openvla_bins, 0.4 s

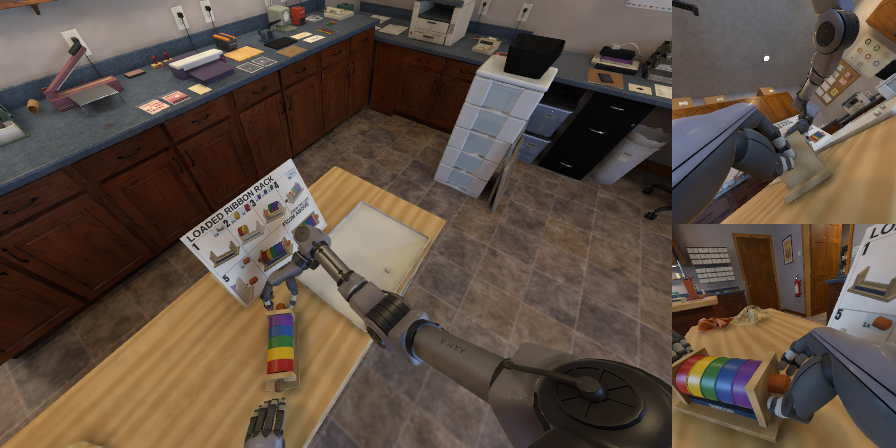R -166 246 747, -4 99 12, -99 -2 -16, 39, tips 15 20 124, 23 73 125, 5 74 125, -13 74 121, -34 74 109. L -134 437 603, -1 -35 94, 1 94 35, 0, tips 14 -41 124, 21 -51 125, 5 -50 125, -11 -51 122, -29 -52 110. Base. Head -42 52. Camera 806, 0 -62 -79

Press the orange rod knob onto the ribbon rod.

128 116 126 128 128 128 182 128 117 128 129 139 128 128 139 128 127 139 128 126 137 128 126 129 118 128 128 128 255 129 171 128 132 89 129 128 85 128 124 86 128 121 93 124 128 128 128 128 128
